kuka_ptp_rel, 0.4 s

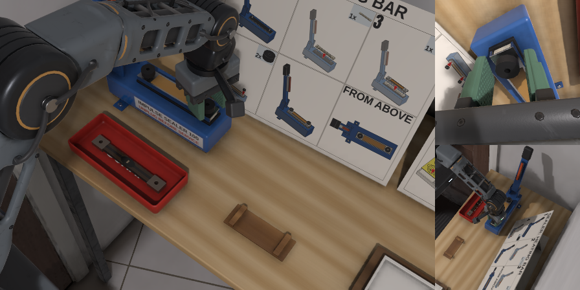R joints -3 31 89 0 60 105, 562 22 95, 0 0 -100, -98 22 0, 38. Torso joints 405. Camera 107 -375 815, 45 37 -81, 65 -76 2

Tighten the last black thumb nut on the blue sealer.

PTP_REL {A1 -0.06, A2 -9.94, A3 5.73, A4 0.00, A5 4.24, A6 0.05}
GRIP(70.2)
